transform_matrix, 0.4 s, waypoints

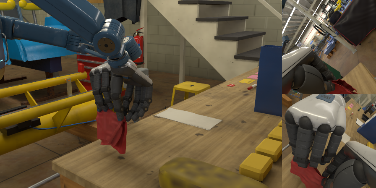R 724 -470 1012, -11 -9 -99, 67 72 -14, 0, tips 22 49 175, 29 70 178, 6 66 177, -18 70 172, -39 73 155. L 653 -399 1021, -5 -47 -88, 64 67 -39, 0, tips 19 -56 177, 32 -71 178, 5 -73 179, -18 -70 173, -39 -73 155. Camera 681 -1382 1345, 10 96 -28, 99 -11 -1
right matrix: -0.730 0.675 -0.110 0.724 0.684 0.725 -0.088 -0.470 0.020 -0.140 -0.990 1.012; gripper: 0.000; thumb: 0.022 0.049 0.175; index: 0.029 0.070 0.178; middle: 0.006 0.066 0.177; ring: -0.018 0.070 0.172; little: -0.039 0.073 0.155
left matrix: -0.769 0.638 -0.046 0.653 0.580 0.666 -0.469 -0.399 -0.269 -0.387 -0.882 1.021; gripper: 0.000; thumb: 0.019 -0.056 0.177; index: 0.032 -0.071 0.178; middle: 0.005 -0.073 0.179; ring: -0.018 -0.070 0.173; little: -0.039 -0.073 0.155

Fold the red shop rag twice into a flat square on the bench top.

right matrix: -0.727 0.662 -0.181 0.689 0.686 0.714 -0.144 -0.501 0.034 -0.229 -0.973 1.010; thumb: 0.024 0.073 0.167; index: 0.028 0.054 0.172; middle: 0.006 0.061 0.174
left matrix: -0.802 0.575 -0.161 0.617 0.551 0.608 -0.572 -0.430 -0.231 -0.547 -0.804 1.019; thumb: 0.025 -0.087 0.165; index: 0.028 -0.055 0.172; middle: 0.006 -0.065 0.175
